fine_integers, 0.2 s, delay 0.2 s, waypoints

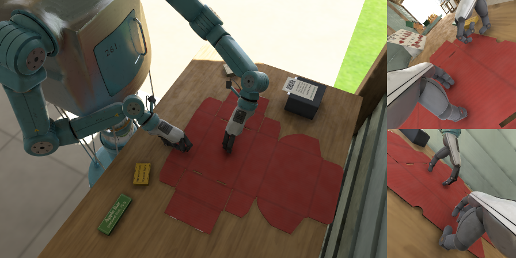R 343 -72 790, 20 0 -98, 98 -1 20, 16, tips 18 26 106, 17 70 107, 6 44 74. L 495 38 798, 0 -1 -100, 1 100 -1, 61, tips 15 -9 124, 21 -84 125, 4 -85 126. Base. Camera 635 -551 1689, -26 52 -81, 90 44 0
34323,-7220,78968,21237,21033,2190,1599,1780,2570,10567,1719,6977,10747,617,4360,7417,49477,3769,79752,100,31389,-131,6090,1520,-892,12439,2122,-8427,12543,423,-8536,12559,0,0,0

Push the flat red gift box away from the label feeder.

34399,-7285,79267,21242,21025,2172,1574,1680,2470,10567,1669,6996,10737,638,4361,7406,49299,3914,79240,127,31456,60,6062,1539,-942,12431,2125,-8438,12568,423,-8436,12559,-9,-25,-5
